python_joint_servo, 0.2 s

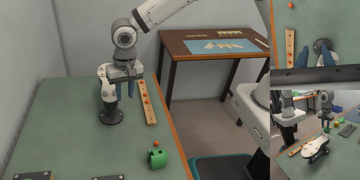R joints -1 34 91 0 55 75, 639 6 954, 0 -1 -100, 96 27 0, 30. Torso joints 480. Camera 666 557 1404, -9 -79 -61, -100 9 2
arm.servo_j([-0.013, 0.597, 1.590, -0.008, 0.958, 1.316])
arm.gripper.move(0.030)
torso.move(0.480)

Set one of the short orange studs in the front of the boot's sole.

arm.servo_j([-0.070, 0.561, 1.757, -0.007, 0.834, 1.154])
